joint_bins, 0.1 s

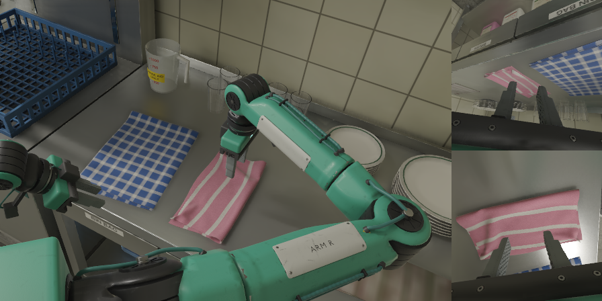R joints 39 86 -33 112 89 -97 -20, 455 -518 142, 0 0 -100, -70 72 0, 50. L joints 90 13 -99 110 72 -40 22, 453 -191 120, 8 -69 -72, 99 10 1, 31. Torso joints 617. Camera -152 -229 831, 66 -28 -69, -31 -95 9

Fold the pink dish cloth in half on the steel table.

128 128 128 128 128 128 128 115 128 128 128 128 128 128 128 71 128
